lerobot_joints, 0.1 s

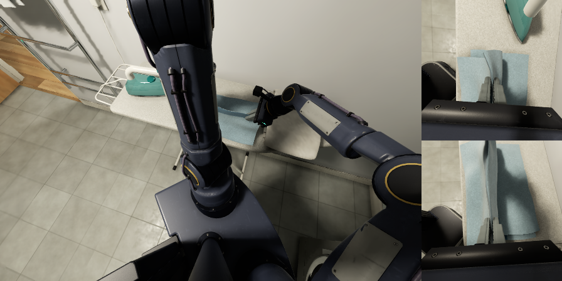R joints -39 71 27 68 -13 47 -74, 320 336 1003, -24 46 -86, 72 68 15, 5. L joints 109 -5 45 130 -38 26 101, 158 514 1003, -6 30 -95, 73 66 16, 5. Torso joints 588. Camera 1 58 1583, 20 39 -90, 89 -46 0
{"right_j1.pos": -39.4, "right_j2.pos": 71.1, "right_j3.pos": 26.8, "right_j4.pos": 68.5, "right_j5.pos": -12.9, "right_j6.pos": 46.6, "right_j7.pos": -74.5, "right_grip.pos": 4, "left_j1.pos": 109.0, "left_j2.pos": -5.0, "left_j3.pos": 45.1, "left_j4.pos": 129.5, "left_j5.pos": -37.9, "left_j6.pos": 26.3, "left_j7.pos": 101.4, "left_grip.pos": 4, "t1.pos": 587.8}

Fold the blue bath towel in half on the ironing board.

{"right_j1.pos": -39.5, "right_j2.pos": 73.3, "right_j3.pos": 25.7, "right_j4.pos": 68.3, "right_j5.pos": -14.9, "right_j6.pos": 39.5, "right_j7.pos": -75.8, "right_grip.pos": 0, "left_j1.pos": 110.4, "left_j2.pos": 1.4, "left_j3.pos": 48.6, "left_j4.pos": 129.3, "left_j5.pos": -58.1, "left_j6.pos": 21.7, "left_j7.pos": 120.7, "left_grip.pos": 0, "t1.pos": 587.8}
